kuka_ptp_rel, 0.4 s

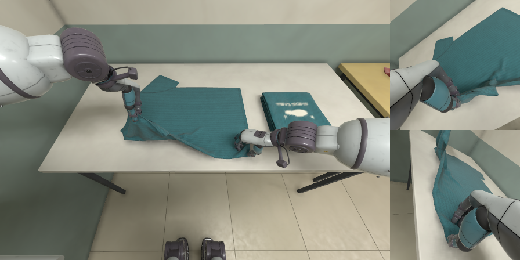R joints 100 75 -115 129 -134 28 -156, 484 -228 821, 1 1 -100, 65 76 2, 30, tips 21 30 153, 30 81 155, 6 81 154. L joints 116 65 -100 131 71 -77 68, 537 225 1009, -34 0 -94, -94 1 34, 0, tips 21 -47 154, 29 -65 155, 6 -61 155. Torso joints 486. Base. Head 0 56. Camera 182 0 1438, 56 0 -83, 0 -100 0

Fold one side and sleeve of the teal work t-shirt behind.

R: PTP_REL {A1 -0.10, A2 -0.49, A3 0.25, A4 -0.17, A5 -0.13, A6 0.20, A7 0.42}
R: GRIP(17.9)
R: SET_thumb({thumb_x -0.5, thumb_y 4.4, thumb_z 0.1})
R: SET_index({index_x 0.0, index_y -5.6, index_z 0.1})
R: SET_middle({middle_x 0.0, middle_y -4.5, middle_z 0.0})
